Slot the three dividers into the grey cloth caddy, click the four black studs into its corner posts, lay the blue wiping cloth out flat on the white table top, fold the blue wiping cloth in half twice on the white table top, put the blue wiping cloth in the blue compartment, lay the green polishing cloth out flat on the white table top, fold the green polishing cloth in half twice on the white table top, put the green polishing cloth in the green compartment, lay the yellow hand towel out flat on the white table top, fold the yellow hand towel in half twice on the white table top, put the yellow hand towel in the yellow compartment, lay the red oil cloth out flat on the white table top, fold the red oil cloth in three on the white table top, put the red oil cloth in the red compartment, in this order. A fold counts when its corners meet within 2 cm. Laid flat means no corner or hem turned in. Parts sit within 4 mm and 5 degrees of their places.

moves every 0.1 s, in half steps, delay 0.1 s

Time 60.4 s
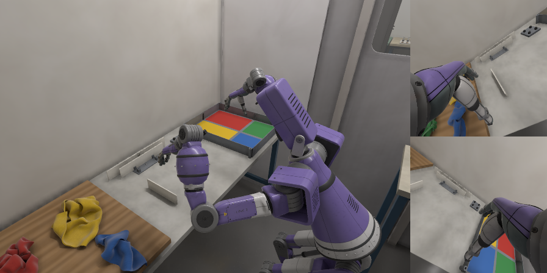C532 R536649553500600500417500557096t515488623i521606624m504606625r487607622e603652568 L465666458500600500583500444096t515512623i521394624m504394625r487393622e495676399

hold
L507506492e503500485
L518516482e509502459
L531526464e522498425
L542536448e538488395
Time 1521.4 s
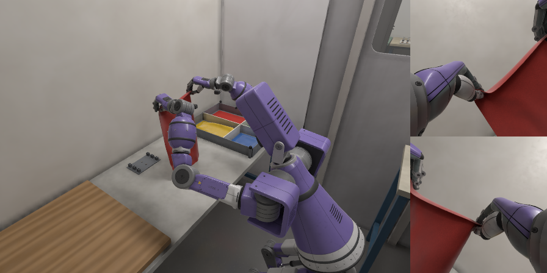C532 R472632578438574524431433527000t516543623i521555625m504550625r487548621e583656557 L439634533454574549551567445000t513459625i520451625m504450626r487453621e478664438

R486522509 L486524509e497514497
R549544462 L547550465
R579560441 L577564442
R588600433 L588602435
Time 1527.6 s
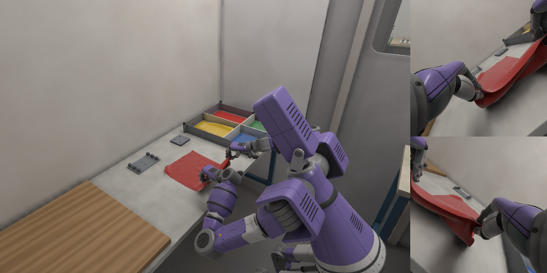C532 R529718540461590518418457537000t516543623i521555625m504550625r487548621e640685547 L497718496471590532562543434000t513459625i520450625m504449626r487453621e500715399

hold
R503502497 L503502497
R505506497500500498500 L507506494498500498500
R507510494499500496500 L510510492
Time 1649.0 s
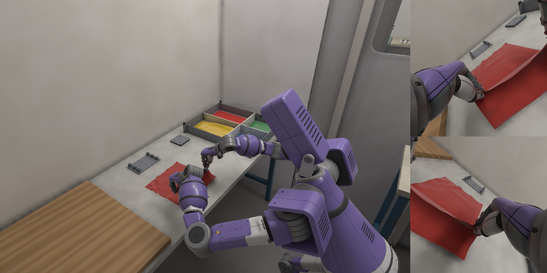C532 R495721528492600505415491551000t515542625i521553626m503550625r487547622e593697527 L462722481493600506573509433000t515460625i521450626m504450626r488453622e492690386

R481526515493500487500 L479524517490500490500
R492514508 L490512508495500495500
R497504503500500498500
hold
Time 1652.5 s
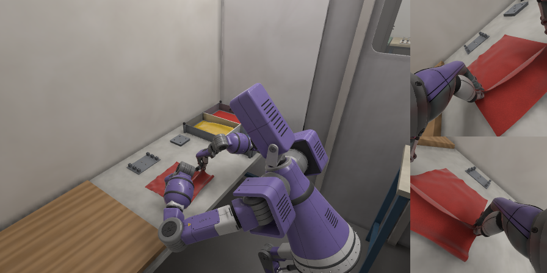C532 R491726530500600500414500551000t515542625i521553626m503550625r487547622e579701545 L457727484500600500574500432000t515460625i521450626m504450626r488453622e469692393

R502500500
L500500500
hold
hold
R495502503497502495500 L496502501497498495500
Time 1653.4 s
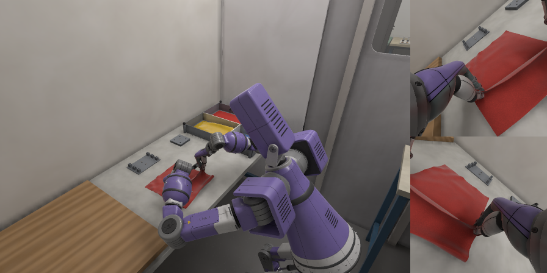C532 R490727531508600494416509554000t515542625i521553626m503550625r487547622e575700544 L456727485508600494576490436000t515460625i521450626m504450626r488453622e468692397

R478510511485510477500 L483508508483488479500
R482510510485508479500 L483510508483490481500
R482510512487508480500 L486510509486492483500
R484512512491506486500 L488512509491494486500
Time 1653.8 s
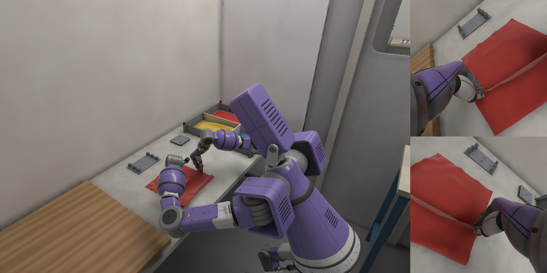C532 R486729533524595481424530557000t515542625i521553626m503550625r487547622e565697540 L453729486525595483578470445000t515460625i521450626m504450626r488453622e468690407

R486514509494504491500 L487514507493496489500
R486514509494502493500 L487514507494498493500
R486514511494502493500 L487516507494498493500
R486514509494502493500 L487516507494498493500
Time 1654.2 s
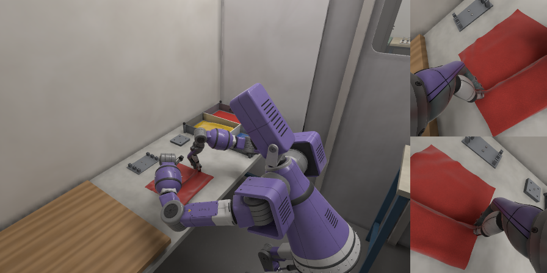C532 R483732535532591474429541557000t515542625i521553626m503550625r487547622e558695537 L451732488534591478576459449000t515460625i521450626m504450626r488453622e469690413

R488512509494504493500 L487514507494498493500
R491510506497502495500 L489512507497498495500
R495508505497502497500 L493510506497498497500
R497504503
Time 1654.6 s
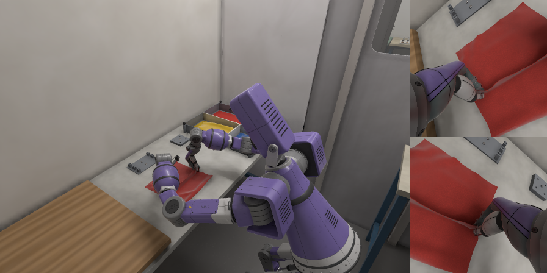C532 R480735537536588470432547557000t515542625i521553626m503550625r487547622e554693535 L448735489540588475574453452000t515460624i521449626m504450626r488453622e469690418

hold
R500500500 L500500500500500500500
hold
L500500500
hold
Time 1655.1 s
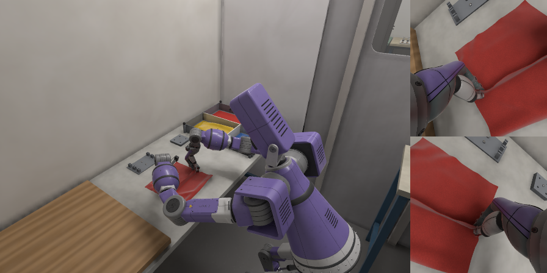C532 R480735537536588469433548557000t515542625i521553626m503550625r487547622e553693534 L448736489540588474574452453000t515460624i521449626m504450626r488453622e470690419

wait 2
L498498500
R498498502t502518493i499487495m501496498r500501500 L496496501t501483493i499512495m500505496r500498500
Rt501504497i499497498m501503500r500508500 L497496503t500495498i500500499m500497499r500492500
R498496502t500492499i499507499m501510500r499517502 Lt500506500i500489501m500490499r500489500
Rt499490499i499510500m500511500r500512500 Lt499508500i499490499m500490499
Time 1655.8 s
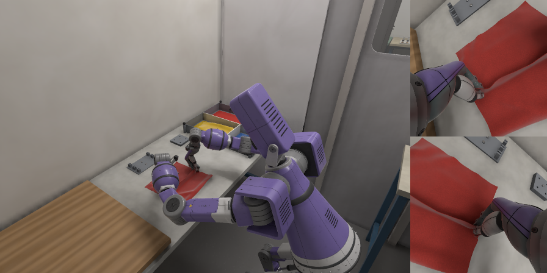C532 R480735537536588469433548557000t515542625i522554626m504550625r487549622e553693534 L447735490540588474574452453000t516459624i522448626m504448626r488451622e470689419

R498498502t500490500i500508499m500510501r500507499 Lt500510501i499491499m500492500r500492500
Rt500495501i500503500m500504501 Lt500505500i499497499m500497500
R500500500t500499500 Lt500501500
Rm500499500 Li500501500m500501500
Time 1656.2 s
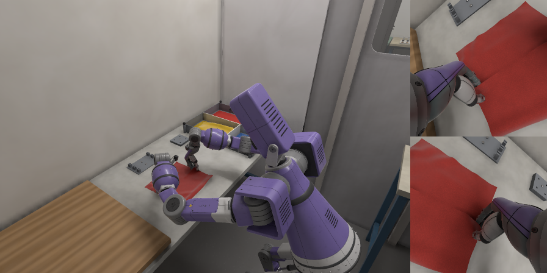C532 R480734538536588469433548557015t515532624i521562625m504562625r487561622e553692534 L447735490540588474574452453015t515468624i521438625m504438625r488440622e470689419

Rt500501500i500499500 Li500501500
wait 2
R498500502503500503500t500499500i500501500m500501500r500501500 L498500502503500505500t500501500m500499500r500499500
R495502503508498510500t500498500i500502500m500502500r500503500 L497500505507500511500t500502500i500498500m500498500r500497500
R493502504514498515500 L495502503512500516500
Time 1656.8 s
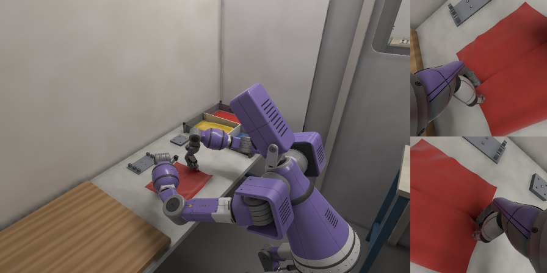C532 R479735538535588470432547557014t515532624i521561626m504561626r487561621e553693534 L447735490539589475575454453013t515467624i521439625m504439625r488439622e470690419

R493502504517498521500t500498500i500502500m500502500 L493506504515502521500t500503500i500497500m500497500r500497500
R491504504519496522500t500498500i500503500m500502500r500502500 L491506506516502525500i500497500r500498500
R491504504519496522500i500502500 L492504508516502525500t500503500m500497500r500498500e498506472
R491502504515496521500t500497500i500503500m500503500r500503500 L492502508515504521500t500503500i500497500r500498500
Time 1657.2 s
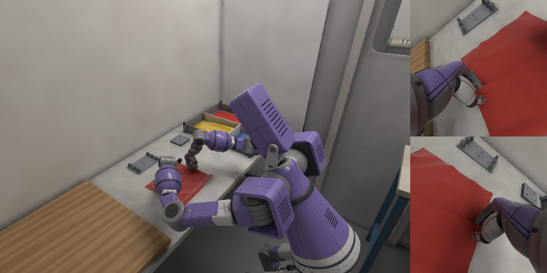C532 R477735539523596482426529560019t515530624i521564626m504564626r487564621e559697537 L445736491524596484580471448019t515470624i521436625m504436625r488435622e469692413

R491502504515496519500r500502500 L490500508515504519500t500503500m500497500r500497500
R491502504514496517500t500496500i500503500m500503500r500503500 L492500510513504520500t500503500i500497500m500497500r500497500
R491500504512494518500t501498500r500501500e521506510 L490500508512504518500r500497500
R491498506512496516500t501496500i500503500m500504500r500503500 L488496509512504516500t500503500i500497500m500497500r500497500
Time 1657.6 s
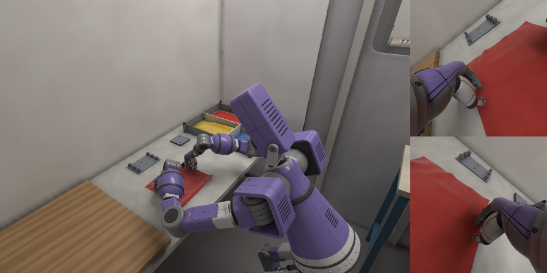C532 R474736541509599494421510560025t514527624i521567626m504567626r487567621e564700538 L442736494508599494582490444026t515474624i521433625m504433625r488432622e469694408

R491492506509496514500t500498500m500502500r500502500 L488490509509502514500
R493482506507496511500t500495500i500505500m500505500r500505500 L491482506508502510500t500504500i500496500m500496500r500496500
R495470507506498507500t500498500i500502500m500502500r500502500 L495472503506506507500m500498500r500498500
R502454502503496505500t500493500i500506500m500506500r500507500 L502458498503512503500t501507500i500493500m500493500r500493500
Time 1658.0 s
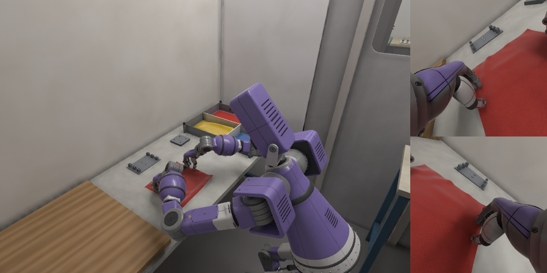C532 R472734542498600501418498558032t515523624i521570626m504570626r487571622e567700540 L439734496498600502581503441032t514477624i521429625m504429625r488429622e469694406

R509444496500492502500t500498500i500501500m500501500r500502500 L508446492500516502500t501503500i500498500m500498500r500498500
R513438495500490500500t500494500i500506500m500506500r500506500 L510440492500518500500t500507500i500494500m500493500r500493500e488468482
R515440495500490500500t500499500i500501500m500501500r500501500 L510442492500518500500t500502500i500498500m500498500r500498500
R513450495500492500500t500494500i500507500m500507500r500506500 L508452492500514500500t500507500i500493500m500493500r500493500
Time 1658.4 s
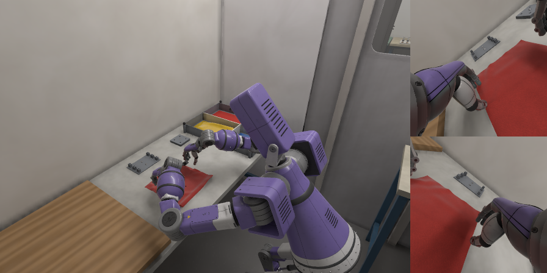C532 R474722542495600503416495554041t515519624i521575626m504575626r487576622e568696542 L441723495496600503574505433043t515482624i521424625m504424625r488424622e467690402

R511464495500496498500t500492500i500508500m500508500r500508500 L505464495500510500500t500507500i500493500m500494500r500494500
R506482499500498498500 L502482498500506498500
hold
L500500500
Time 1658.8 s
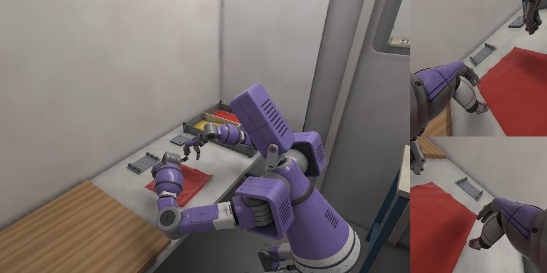C532 R476714541496600503414495550057t515511625i521583626m504583626r487584622e568693544 L442715494496600504568505427058t515490624i521416625m504417625r488416622e466686401

R500500500
hold
hold
R494506499500492500500t500498500i500502500m500502500r500501500 L506504501500494500500t500502500i500499500m500498500r500498500
R488512501500484500500r500502500e502496502 L513508501500486500500i500498500
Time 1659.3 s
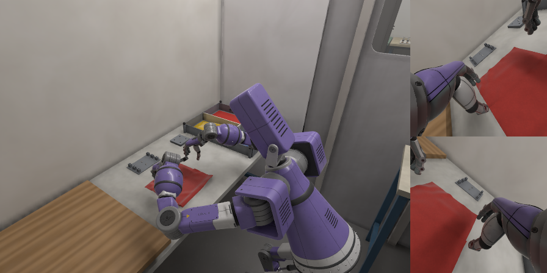C532 R476714541496600503413495549060t515509625i521584626m504585626r487585622e568693544 L442715494497600503569505427060t515491624i521416625m504416625r488416622e466686401

R482516500500476500500t500495500i500504500m500504500r500504500 L519512502500478500500t500504500i500496500m500495500r500495500
R475520499500470498500t500497500i500502500m500502500 L525518501500472500500t500502500i500498500m500498500r500498500
R473524498500468498500t500494500i500506500m500506500r501506500 L529524500500470498500t500506500i500494500m500494500r500494500
R471522498500466500500t500497500i500503500m500503500r501503500 L527526500500468498500t500502500i500498500m500498500r500498500
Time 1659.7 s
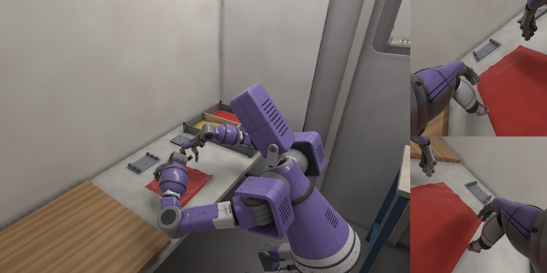C532 R471718541497600502405496532068t515505625i521588626m504588626r487589622e568693544 L447718494497600503580505441067t515494624i521412625m504412625r487412622e467688403

R471522498500466500500t500493500i500507500m500507500r500506500 L529524500498468498500t500507500i500493500m500493500r500493500
R471524498500468500500t500497500i500503500m500503500r500503500 L528522498498470498500t500502500i500498500m500498500r500498500
R470524496500468500500t500493500i500507500m500507500r500507500 L530522497500470498500t500507500i500493500m500493500r500493500
R472524496500468500500t500497500i500503500m500504500r500504500 L528520498500470498500t500503500i500498500m500498500r500498499e506510527
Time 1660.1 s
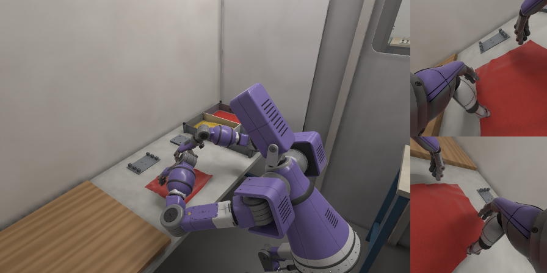C532 R465724540497600501400497507080t515499625i521594626m504594626r488595622e564693541 L453724493497600502592503461078t515500624i521407625m504407625r487406622e468692408

R470524496500466498500t500493500i500507500m500507500r500507500 L529520500498468498500t500507500i500493500m500493500r500493499
R471522498500468498500t500496500i500503500m500504500r500504500 L527520500498470498500t500503500i500498500m500497500r500497500
R471522500500468500500t501494499i500506499m500506500r500506500 L527522502498470498500t501507499i500494500m500492500r500493500
R473522500502468500500t501498500i500502500m500503500r500502500 L527522502498470498500t501503500i500497500m500497500r500497500
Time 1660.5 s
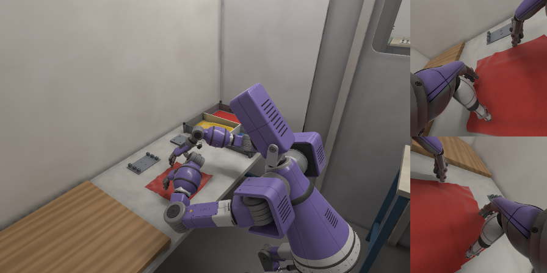C532 R459729540498600499402498482095t514492624i521601626m504601626r488602622e556692537 L459728493498600501599502484091t514506625i521401625m504401625r487400622e470695415

R479522498502474500500t500496499i500504499m500504500r500504500 L523522501500478500500t500505499i500494499m500494500r500494500
R487520499500484500500 L512522499500486500500t500503499
R496518499500492500500 L506520501
R498518500t500499500 L502518502
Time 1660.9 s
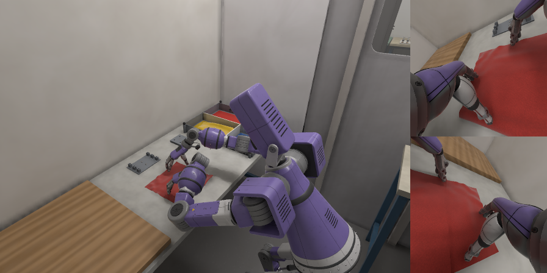C532 R455733539499600499406499466096t515488623i521605624m504606626r488606622e548690531 L463733493499600500600501499096t515512623i521395625m504394626r487393622e473699420

R500518500 L500518500500500500500
R500516500 L500518500
R500512502 L500514500
R500508502 L498510500
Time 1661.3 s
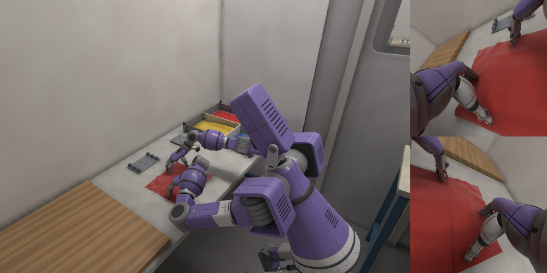C532 R455737539499600500406499465096t515487623i521605625m504606626r488607622e547691530 L463737493499600500600501499096t515512623i521395625m504394626r487393622e474701420

R500506500 L498506498
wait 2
Rm500501499
hold
R502500500500502500500
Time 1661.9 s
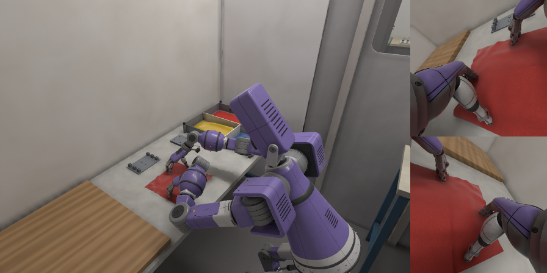C532 R455738540499600500406499465096t515488623i521605625m504606625r488607622e547691530 L463738493499600500600501499096t515512623i521395625m504394625r487393622e475701419

R506500501500508500500 L494500501500506500500
R513502501500514500500 L490500500500514500500
R519500502500522500500 L484500500500522500500m501500500
R523500501500528500500e543514527 L479500498500528498500e487484468
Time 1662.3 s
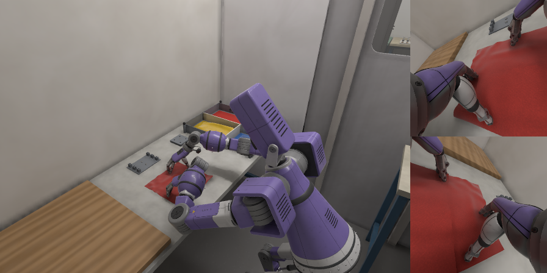C532 R457738540499600500404499473096t515488623i521605625m504607625r488607622e550693532 L461738493498600500600502492096t515512623i521395625m504394625r487393622e474701418

R524500499500528500500 L477500499500530498500
R524498497500528500500 L476500503502530500500
R524500497498530500500 L477502505502530500500
R524500499498530500500 L476502503500530500500
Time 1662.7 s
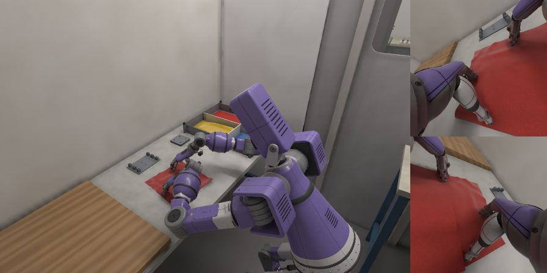C532 R462738539499600501400499495096t515488623i521605625m504607625r488607622e559697537 L456737494499600500595501469096t515512623i521395625m505394625r487393622e471698411

R524502497500530500500 L477502505500530500500m499500500
R521500493500530500500 L477502507502530500500
R521500491500530498500 L475502508502528500500
R520500489500530498500 L477500509500528498500
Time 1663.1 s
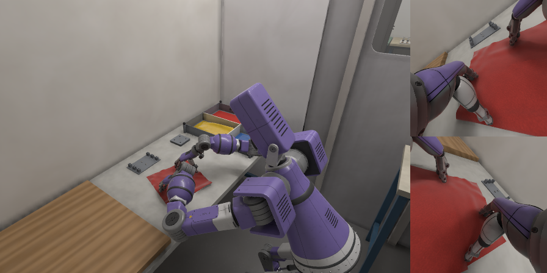C532 R467738538498600500402498518096t515488623i521605625m504607625r488607622e565700539 L451738495498600501586502448096t515512623i521395625m504394625r487393622e470696406

R520502489500530500500 L477500509500530498500e492484490
R520502489500528500500e509506502 L477500509500528500500
R516500490500522500500 L481500508500522500500m501499500
R511500493500516500500 L487500507502516500500
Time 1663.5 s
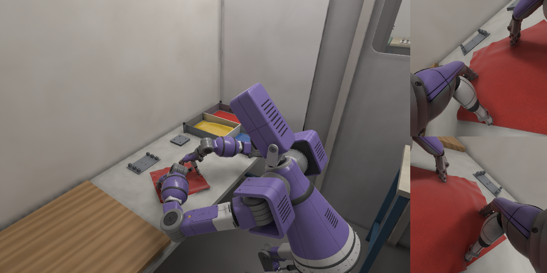C532 R472737536498600501408498539096t515488623i521605625m504607625r488607622e568702540 L446737497499600500573501432096t515512623i521395625m503394625r487393622e469694404

hold
L498502500500502500500
hold
Lm500501500
L502500500
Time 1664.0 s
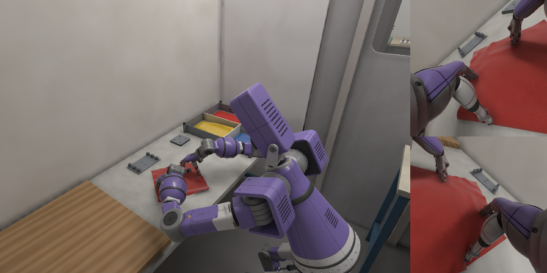C532 R473738536498600501410498543096t515488623i521605625m504607625r488607622e569702540 L445738498499600501569502428096t515512623i521395625m504393625r487393622e469693404

hold
R502500498
Lm499500500
hold
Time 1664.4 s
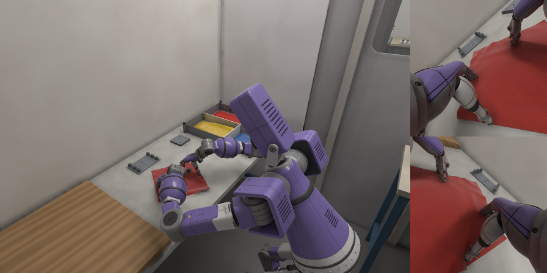C532 R473738535498600501410498543096t515488623i521605625m504607625r488607622e569702540 L445738498499600501569501428096t515512623i521395625m504394625r487393622e469693404

R500502500
hold
hold
hold
hold
hold
Lm501500500
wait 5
Lm500500501
Rt501501500
hold
hold
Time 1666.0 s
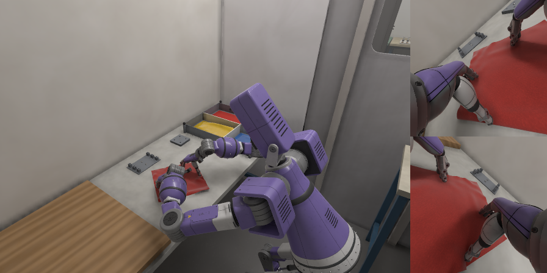C532 R473738535499600501410498543096t515488623i521605625m504607625r488607622e569702540 L445737498499600501569502428096t515512623i521395625m504393626r487393622e469693404

Lm499501500
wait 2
Rt500501500 Lm500501499
hold
Rt500502500
Rt500502501
Rt500502501 Lm500499500
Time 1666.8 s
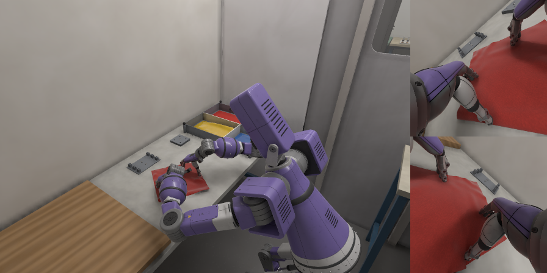C532 R473738535499600501410498543096t516489623i521605625m504607625r488607622e569702540 L445738498499600501569501428096t515512623i521395625m504394625r487393622e469693404

Rt500503501
hold
Rt500503500
hold
R500502500500500500500
hold
Rt500502500
Rt500501500
